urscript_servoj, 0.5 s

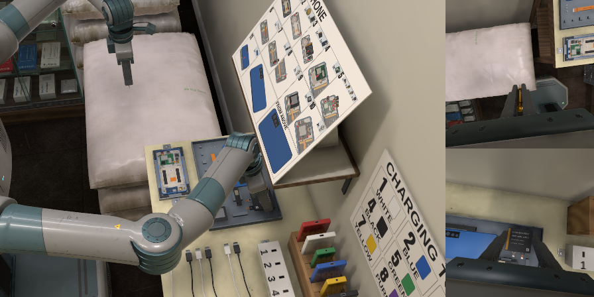R joints 89 23 -95 73 -105 73 -126, 809 -142 34, 33 -1 -94, -2 -100 0, 69. L joints 87 58 -72 127 98 -103 70, 471 292 140, 0 0 -100, 0 -100 0, 10. Torso joints 626. Base. Camera 474 -846 1219, 17 59 -79, 98 -21 5
servoj([1.5571, 0.4011, -1.6606, 1.2740, -1.8336, 1.2655, -2.1951]) # right
rq_move(118) # right
servoj([1.5240, 1.0148, -1.2569, 2.2230, 1.7148, -1.8009, 1.2224]) # left
rq_move(234) # left
set_torso([0.626])
set_base([0.000, 0.000, 0.0000])

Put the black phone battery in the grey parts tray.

servoj([1.5448, 0.3942, -1.6659, 1.2574, -1.8476, 1.2477, -2.1991]) # right
rq_move(90) # right
rq_move(255) # left
set_base([0.000, 0.000, 0.0002])
